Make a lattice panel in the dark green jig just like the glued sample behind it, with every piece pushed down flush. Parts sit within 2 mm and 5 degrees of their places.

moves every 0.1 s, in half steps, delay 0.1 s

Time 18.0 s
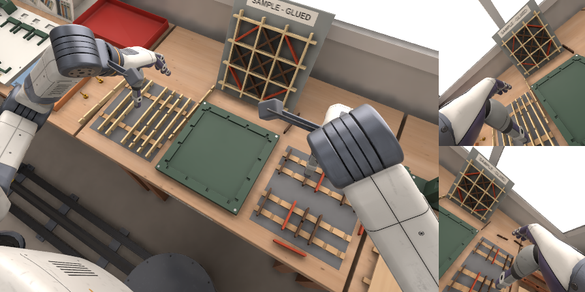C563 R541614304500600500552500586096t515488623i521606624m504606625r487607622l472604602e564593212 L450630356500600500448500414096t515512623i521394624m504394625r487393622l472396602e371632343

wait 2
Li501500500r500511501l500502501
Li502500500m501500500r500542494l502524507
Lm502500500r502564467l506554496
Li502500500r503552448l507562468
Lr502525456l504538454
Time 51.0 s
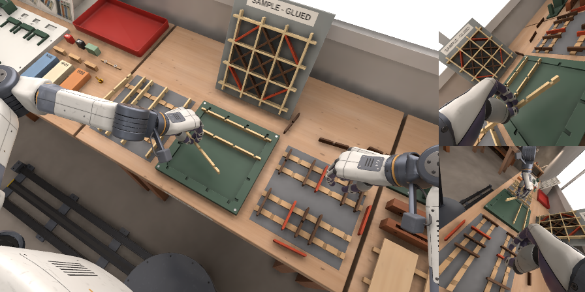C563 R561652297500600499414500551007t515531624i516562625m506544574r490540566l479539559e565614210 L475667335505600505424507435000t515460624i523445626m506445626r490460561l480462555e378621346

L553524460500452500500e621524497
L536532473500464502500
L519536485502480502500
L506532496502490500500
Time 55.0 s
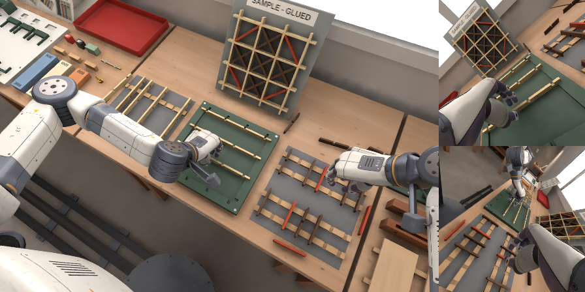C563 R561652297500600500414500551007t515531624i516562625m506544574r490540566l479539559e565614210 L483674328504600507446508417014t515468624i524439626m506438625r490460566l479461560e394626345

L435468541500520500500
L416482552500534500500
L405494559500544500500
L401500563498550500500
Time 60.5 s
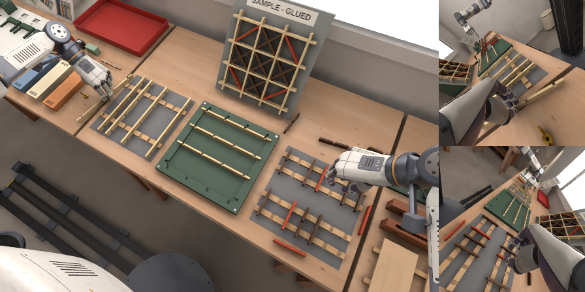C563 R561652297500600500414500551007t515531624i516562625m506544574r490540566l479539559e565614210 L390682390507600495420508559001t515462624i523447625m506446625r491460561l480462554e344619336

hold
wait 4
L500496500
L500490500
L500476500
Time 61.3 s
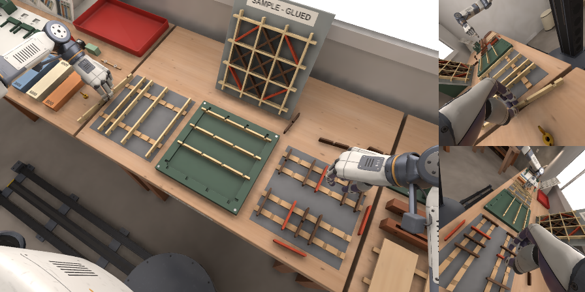C563 R561652297500600500414500551007t515531624i516562625m506544574r490540566l479539559e565614210 L390681390507600495420508559001t515462624i523447625m506446625r491460561l480462554e344619336

L502460496500498500500
L515440487500494500500
L532430472502488500500
L556446452502474500500e445472464
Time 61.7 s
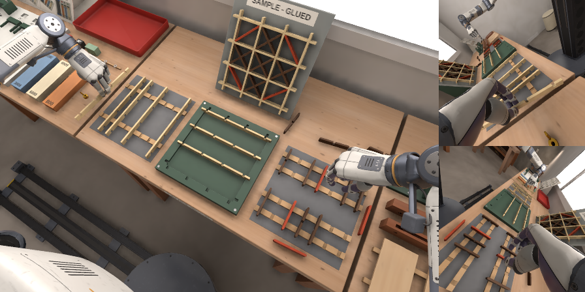C563 R561652297500600500414500551007t515531624i516562625m506544574r490540566l479539559e565614210 L392671388506600496417508556001t515462624i523446625m506446625r491460561l480462554e339615334

L575470434500462500500
L588490422498452500500
L592498421500446500500
L590500421500446500500
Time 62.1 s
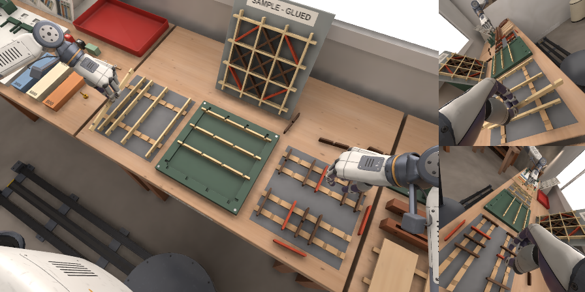C563 R561652297500600500414500551007t515531624i516562625m506544574r490540566l479539559e565614210 L408667374506600498405506529001t515462624i523446625m506446625r491460561l480462554e328612326

L592500419500446500500
L592500419500446500500
L590500421500446500500
L586500426500450498500e511494513
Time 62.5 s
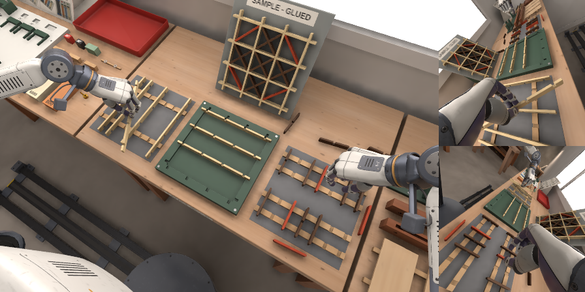C563 R561652297500600500414500551007t515531624i516562625m506544574r490540566l479539559e565614210 L425667358505600501400505493001t515462624i523446625m506446625r491460561l480462554e325612323

L584500428500452498500e528496526
L584500426498452500500e545508540
L584500426498450500500e566524551
L588500426500446500500
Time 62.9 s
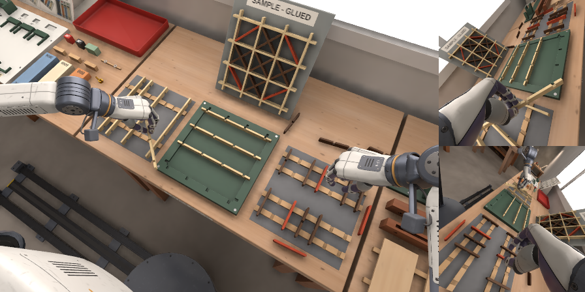C563 R561652297500600500414500551007t515531624i516562625m506544574r490540566l479539559e565614210 L441667343504600501408504462001t515462624i523446625m506446625r491460561l480462554e334613331

L590500427500444500500
L594498425500444500500
L594498421500444500500
L592500423500446500500e695530547
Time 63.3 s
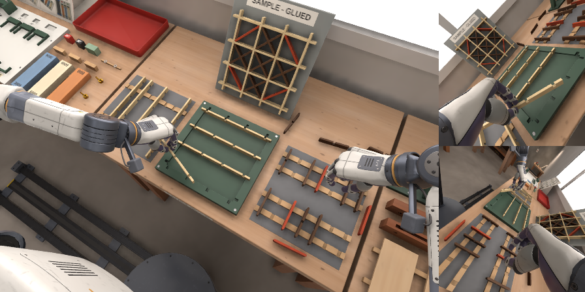C563 R561652297500600499414500551007t515531624i516562625m506544574r490540566l479539559e565614210 L458667328503600503428504431001t515462624i523446625m506446625r491460561l480462554e362620343

L586504426500450500500e693516527
L573514437500460500500e666514505
L558524450500472502500
L539532467500484502500
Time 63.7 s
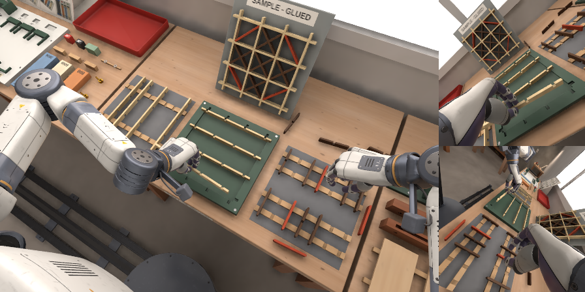C563 R561652297500600500414500551007t515531624i516562625m506544574r490540566l479539559e565614210 L473669315503600504449504414001t515462624i523446625m506446625r491460561l480462554e394624345

L517538483500492502500
L504532496
L500522500
L500510500
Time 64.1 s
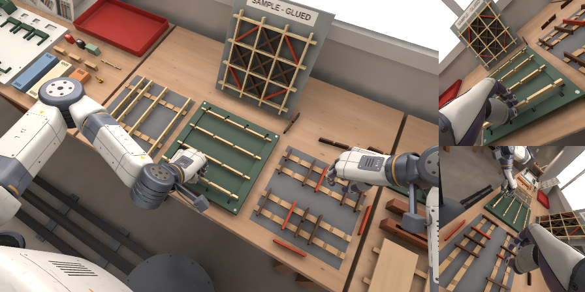C563 R561652297500600500414500551007t515531624i516562625m506544574r490540566l479539559e565614210 L475675313502600504453504412001t515462624i523446625m506446625r491460561l480462554e399628343

hold
L500500500
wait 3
L500500500500500496500
L500502500500500494500
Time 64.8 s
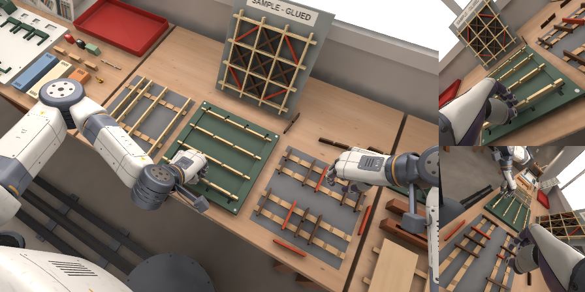C563 R561652297500600500414500551007t515531624i516562625m506544574r490540566l479539559e565614210 L475676313503600504452504412001t515462624i523446625m506446625r491460561l480462554e399629343

L500502500500502494500
L500502498500502494500
L500504498
L500506500
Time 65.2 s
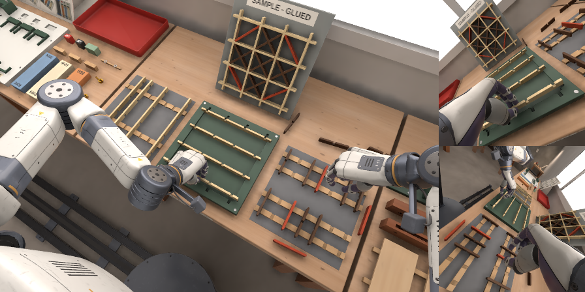C563 R561652297500600500414500551007t515531624i516562625m506544574r490540566l479539559e565614210 L475676312507600504452507413001t515462624i523446625m506446625r491460561l480462554e397630343

L500508500
L498508500
L498510500
L500510500
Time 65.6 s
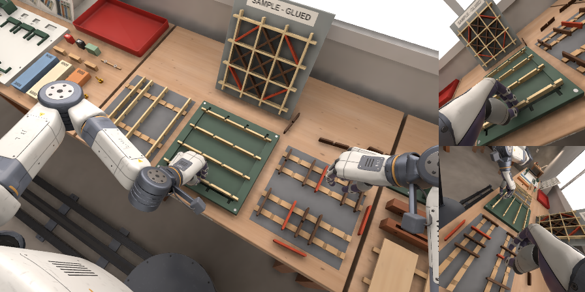C563 R561652297500600500414500551007t515531624i516562625m506544574r490540566l479539559e565614210 L475678312507600504452506413001t515462624i523446625m506446625r491460561l480462554e397631343

hold
L500502500
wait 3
Lt501490497i499505498m500505498
Lt500501500i500501500m500501500
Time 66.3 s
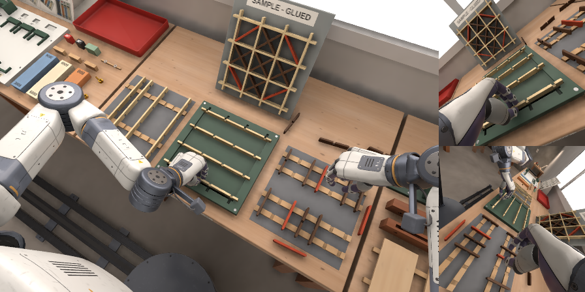C563 R561652297500600500414500551007t515531624i516562625m506544574r490540566l479539559e565614210 L475678312507600504452506413001t515462624i523446626m506446625r491460561l480462554e397631343

Lt500502500i500498500m500498500
L500502500t500504500i500496500m500496500
Lt500504500i500495500m500495500
Lt500504500
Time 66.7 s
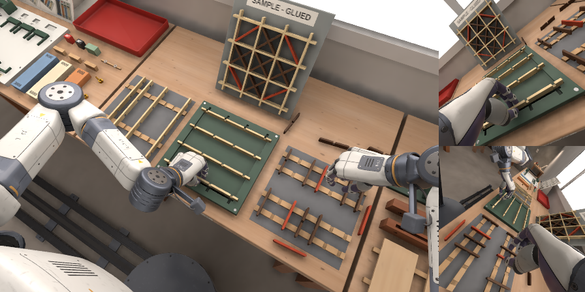C563 R561652297500600500414500551007t515531624i516562625m506544574r490540566l479539559e565614210 L475678312507600504452506412006t515464624i523443626m506443625r491460561l480462554e397631343

Lt500505501m500498500
hold
L500498500t500505501
L500496500
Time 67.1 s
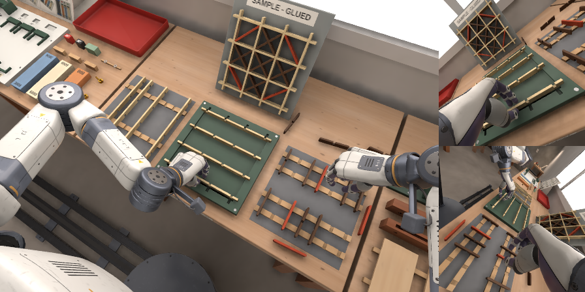C563 R561652297500600500414500551007t515531624i516562625m506544574r490540566l479539559e565614210 L475678312507600504452506412010t515466624i523440626m506440625r491460561l480462554e397631343

L500486502t500505501e504486502
L498470504502502500500t500499500i500498500r500500501l500500501e500478506
L491460515502512500500m500499500r500500502l500500502e473466512
L479460535500530500500l500499504e425458514
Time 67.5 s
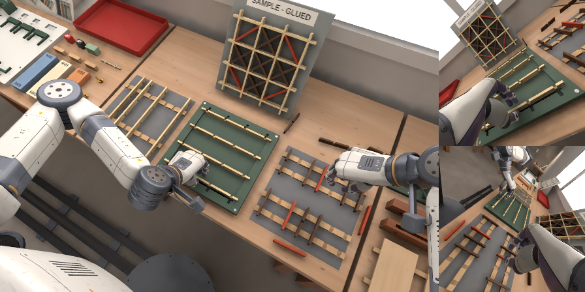C563 R561652297500600500414500551007t515531624i516562625m506544574r490540566l479539559e565614210 L475675313506600504451507413015t515469624i523439626m506440625r491460562l479462555e395627344

L470468550500546500500r500500502e387452511
L464480557500558500500r499500502l500499503
L461492559500562500500
L461500559500564500500r500500502
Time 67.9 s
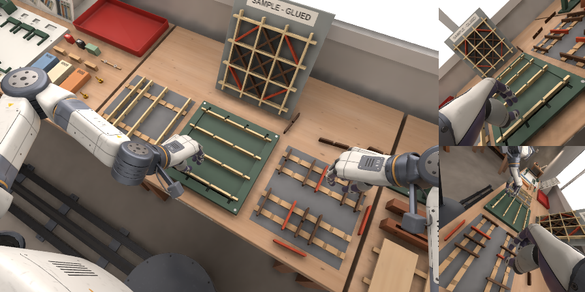C563 R561652297500600500414500551007t515531624i516562625m506544574r490540566l479539559e565614210 L469669322507600502426507433014t515468624i523438626m506439625r490460565l479461559e372619346

L463500561502566500500
L463500561502566500500r500500501
L463500559500562498500e434462477
L466500558500558498500e453466482
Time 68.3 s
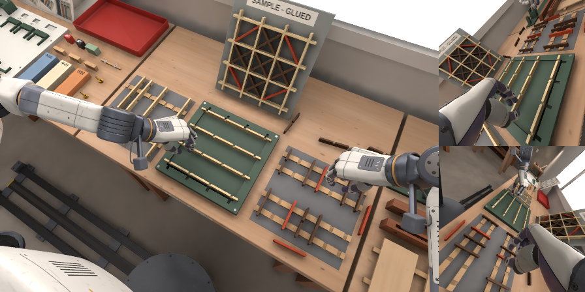C563 R561652297500600500414500551007t515531624i516562625m506544574r490540566l479539559e565614210 L462669334506600501405506471014t515468624i523438626m506439625r490460566l479461559e353613341

L468500558500556498500e469476488
L468500556500556498500
L468500554500556500500
L468504552502556500500
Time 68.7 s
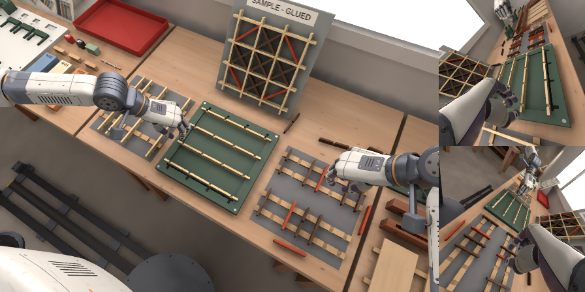C563 R561652297500600500414500551007t515531624i516562625m506544574r490540566l479539559e565613210 L456669345507600498401507508014t515468624i523438626m506439625r490460566l479461559e349611339

L470506550502556498500
L472510546500550498500
L475514540500542500500
L482520531500528500500
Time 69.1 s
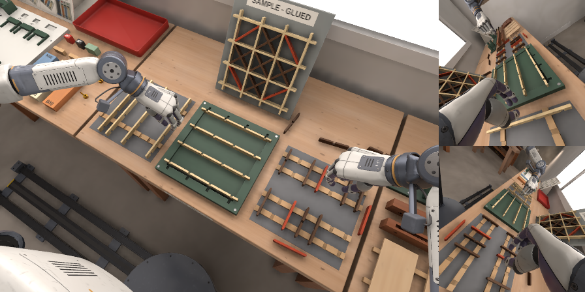C563 R561652297500600500414500551007t515531624i516562625m506544574r490540566l479539559e565613210 L451671355507600496409508542014t515468624i523438626m506439625r490460566l479461559e352615341

L489524519500514500500
L495522508500506500500
L498514504
L500506500
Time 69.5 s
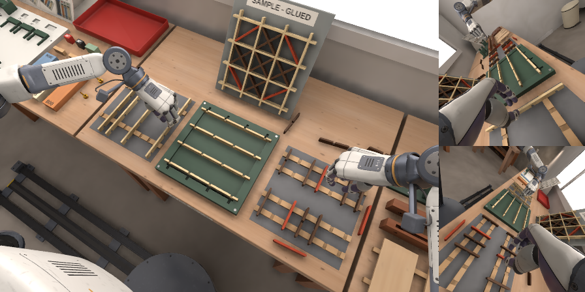C563 R561652297500600500414500551007t515531624i516562625m506544574r490540566l479539559e565613210 L449675358507600495414508550014t515468624i523438626m506439625r490460566l479461559e354617341

hold
hold
hold
hold
L500512500
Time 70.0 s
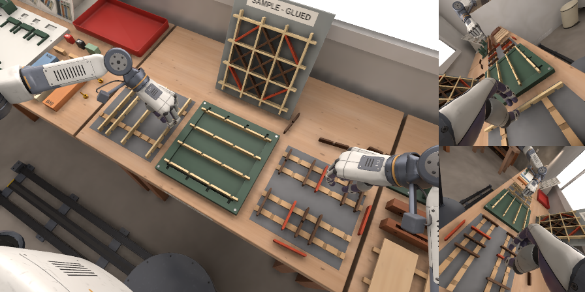C563 R561652297500600500414500551007t515531624i516562625m506544574r490540566l479539559e565613210 L449675358506600495414508550014t515468624i523438626m506439625r490460566l479461559e354617341

L500522500
L500526500e502506500
L500520502e500500500
L500514500
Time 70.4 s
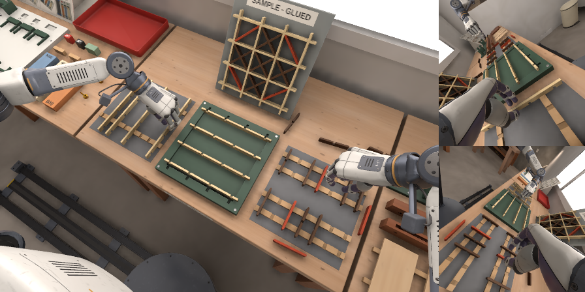C563 R561652297500600500414500551007t515531624i516562625m506544574r490540566l479539559e565614210 L448680358506600495414508550014t515468624i523438626m506439625r490460566l479461559e354618341

L500510500
hold
hold
hold
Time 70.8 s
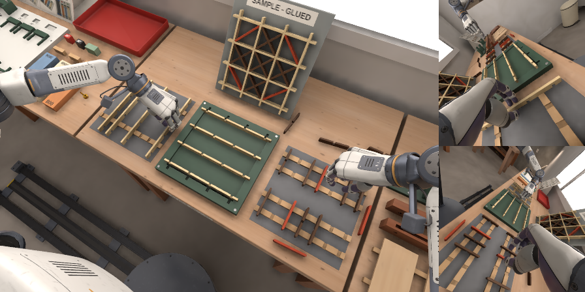C563 R561652297500600500414500551007t515531624i516562625m506544574r490540566l479539559e565614210 L448681358507600496414508550014t515468624i523438626m506439625r490460566l479461559e355619341

Lt500496500i501507499m500505500
hold
Lt500496500m500505500
Lt500496500i500505500m500505500
Lt500496500m500505500
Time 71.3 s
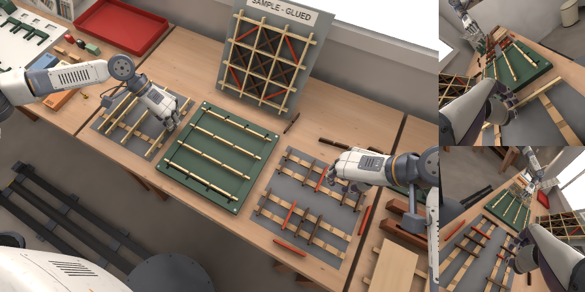C563 R561652297500600500414500551007t515531624i516562625m506544574r490540566l479539559e565614210 L448681358506600495414508550004t515464624i524445625m506444625r490460566l479461559e355619341

Lt500499500i499500500m500503500
Lt501492497i498503498m499503498r500500499l500500499
Lt502483494i498507497m499506496r500500497l500500497
Lt503478491i498510496m499509494
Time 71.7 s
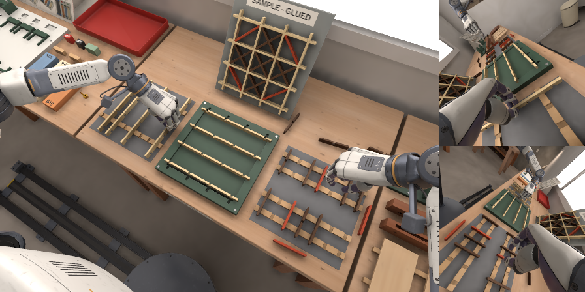C563 R561652297500600500414500551007t515531624i516562625m506544574r490540566l479539559e565614210 L448681358506600496414508550002t515463624i523446625m506446625r490460565l479461558e355619341

Lt502480492r500500497
Lt502480492i497511496m499510495r500500497l501499498
Ll501499498
Lr500500497l501499498
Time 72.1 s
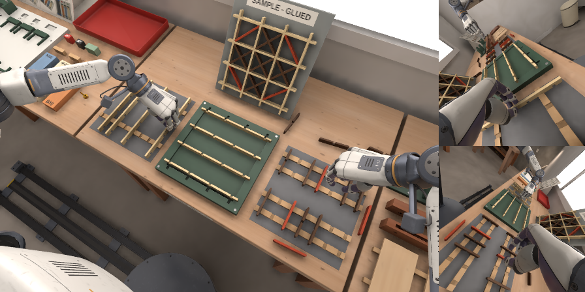C563 R561652297500600500414500551007t515531624i516562625m506544574r490540566l479539559e565614210 L448681358506600495414508550001t515462624i523446625m505446625r490460561l479460555e355619341

Lr500500497l500500498
Ll501502500
Ll501502500
hold
hold
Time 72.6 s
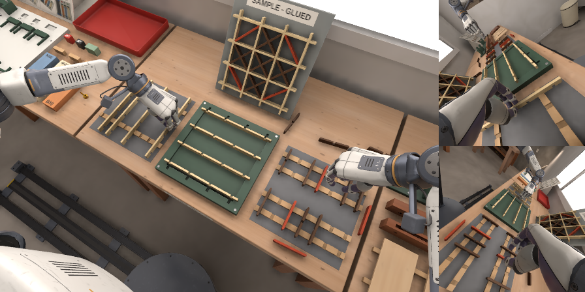C563 R561652297500600500414500551007t515531624i516562625m506544574r490540566l479539559e565614210 L448681358506600495414508550001t514462624i523446626m505446625r491459559l479462554e355619341

hold
Lr500499500
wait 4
L500496500
L500490500
L500476500
L502462498
L515446491
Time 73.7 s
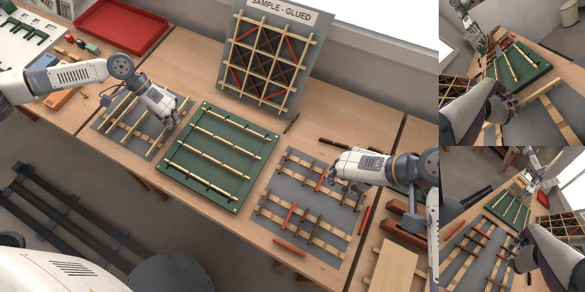C563 R561652297500600500414500551007t515531624i516562625m506544574r490540566l479539559e565614210 L448678358506600495414508551001t514462624i523446626m505446625r491459559l479462554e354617341

L531438482502500500500
L554450470502500502500e533474515
L571474461e547482518
L571500459500500504500e555490518
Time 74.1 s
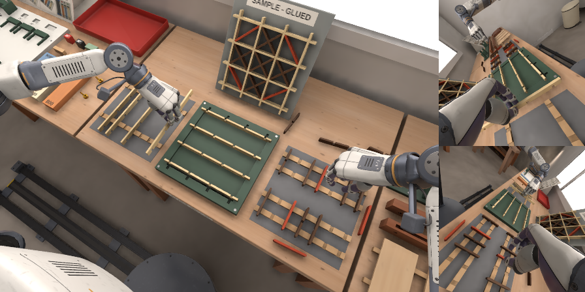C563 R561652297500600500414500551007t515531624i516562625m506544574r490540566l479539559e565614210 L456668354506600496414507550001t514462624i523446626m505446625r491459559l479462554e360613343

L559516468e547500514
L536526481502498502500e531506508
L517526491
L504522496
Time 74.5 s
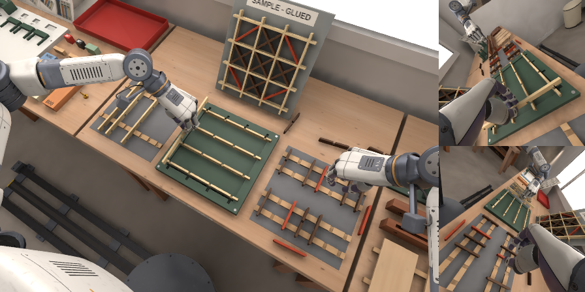C563 R561652297500600500414500551007t515531624i516562625m506544574r490540566l479539559e565614210 L466671348504600497413505550001t514462624i523446626m505446625r491459559l479462554e366614345

L500514498
hold
hold
hold
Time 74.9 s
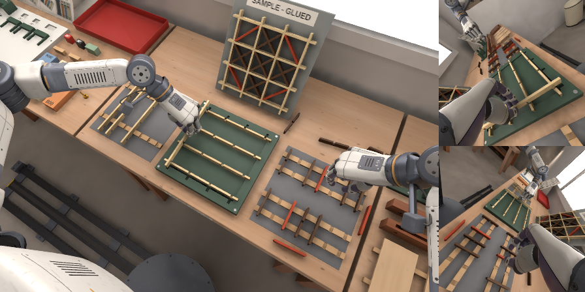C563 R561652297500600500414500551007t515531624i516562625m506544574r490540566l479539559e565614210 L466673348504600497413505550001t514462624i523446626m505446625r491459559l479462554e366615345

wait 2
L500502502498502500500
L500502502494502500500
L500502502492504499500
L500502502492502499500
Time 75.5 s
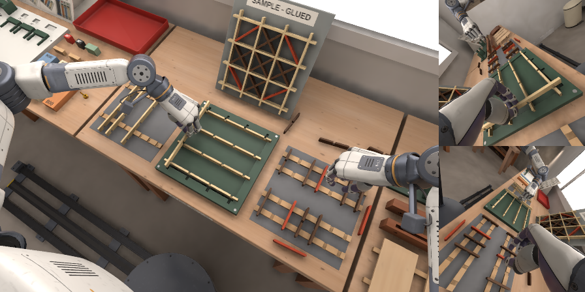C563 R561652297500600500414500551007t515531624i516562625m506544574r490540566l479539559e565614210 L466673348504600495414506550001t514462624i523446626m505446625r491459559l479462554e367616345

L500506502496502500500
L500508500
L500508500
L500508500
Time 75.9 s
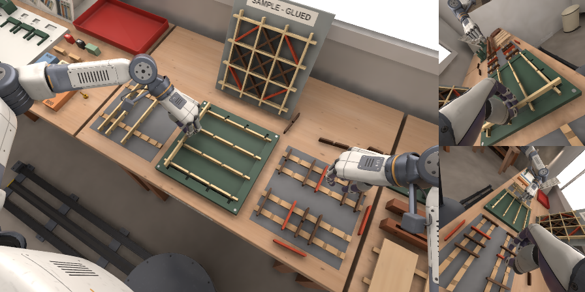C563 R561652297500600500414500551007t515531624i516562625m506544574r490540566l479539559e565614210 L466675348504600492415508551001t514462624i523446626m505446625r491459559l479462554e368617345

L500508500
L500510500
L500510500
L500510500
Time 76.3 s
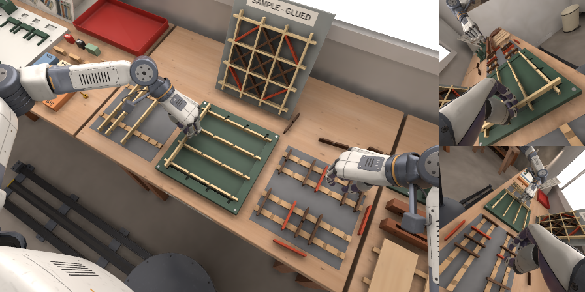C563 R561652297500600500414500551007t515531624i516562625m506544574r490540566l479539559e565614210 L466676348504600492415508551001t514462624i523446626m505446625r491459559l479462554e368618345

L500510500
L500512500
hold
L500504500
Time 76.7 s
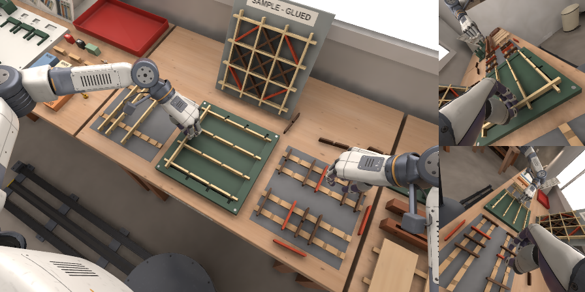C563 R561652297500600500414500551007t515531624i516562625m506544574r490540566l479539559e565614210 L466678348504600492415508551001t514462624i523446626m505446625r491459559l479462554e368619345

hold
hold
hold
Lt501490497i499506498m500505498
Lt500501500i500501500m500501500
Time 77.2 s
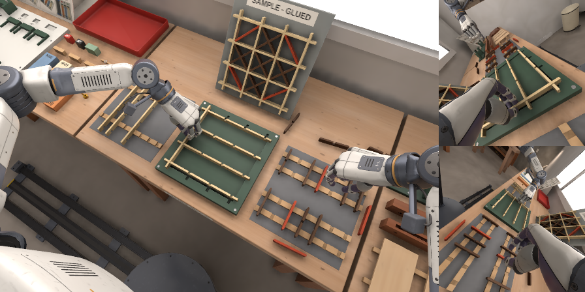C563 R561652297500600500414500551007t515531624i516562625m506544574r490540566l479539559e565614210 L466678348504600492415508551001t514462624i523446626m505446625r491459559l479462554e368619345

Lt500502500i500498500m500498500
Lt500504500i500496500m500496500
Lt500506500i500493499m500494499r500500502l500500501
Lt500507500i500493499m501495499r500500503l500500502
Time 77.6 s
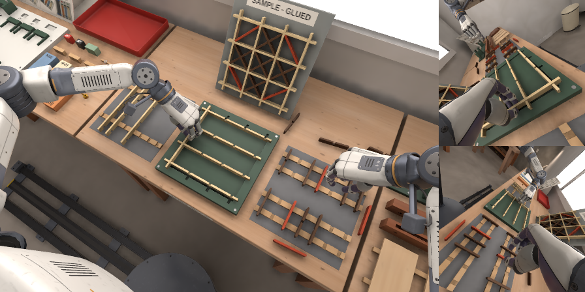C563 R561652297500600500414500551007t515531624i516562625m506544574r490540566l479539559e565614210 L466678348504600492415508551007t514464624i523442626m505442625r491459559l479462554e368619345

Lt501507501i501496500m501497500r500500504l500499504
Lt501506501i501499500r499500504
L500500502t501506501l500500503
L500498502i500501500r500500502
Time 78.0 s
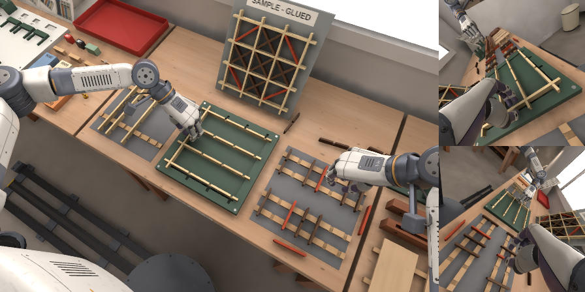C563 R561652297500600500414500551007t515531624i516562625m506544574r490540566l479539559e565614210 L466678348504600492415507551015t515468624i524438625m506439625r490460564l479461558e368619345

L498488502t500505501r500500502l500500501
L498474502
L485460509t500497500
L464456519t500495500
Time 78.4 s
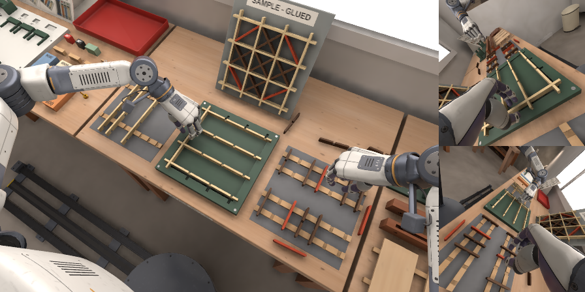C563 R561652297500600500414500551007t515531624i516562625m506544574r490540566l479539559e565614210 L465674349504600492415508551019t515472625i524438625m506439625r490460566l479461559e367617345

L437464533502500498500e451478488
L416480544
L404494553502498498500
L402500555502498498500
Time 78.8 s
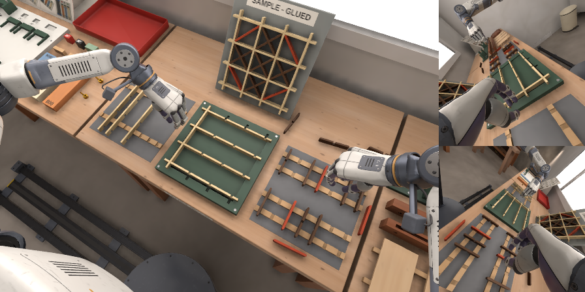C563 R561652297500600500414500551007t515531624i516562625m506544574r490540566l479539559e565614210 L450669357506600494414508551014t515468625i524438625m506439625r490460566l479461559e356615342

L406502553
L414504548502500498500e457494481
L425508540
L437514533502500500500
